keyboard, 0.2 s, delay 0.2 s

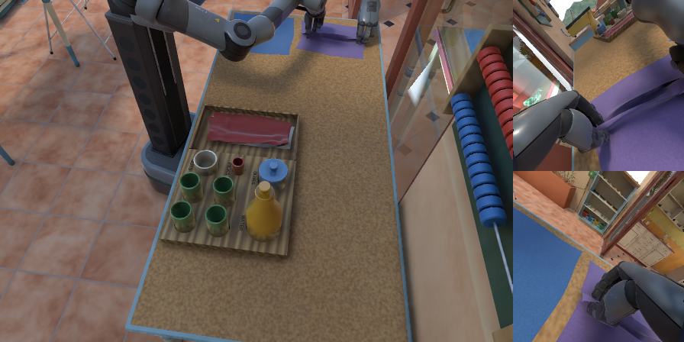R 211 820 1253, 1 100 0, 31 0 95, 11, tips 22 34 123, 25 61 124, 6 61 124, -13 40 67. L 399 819 1217, -1 100 -2, 7 2 100, 5, tips 22 -36 124, 24 -57 125, 6 -57 125, -13 -40 67. Base. Camera 836, 0 81 59, 100 0 0

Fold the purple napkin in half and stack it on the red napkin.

R> z3 L> s1 thumb 0 1 0
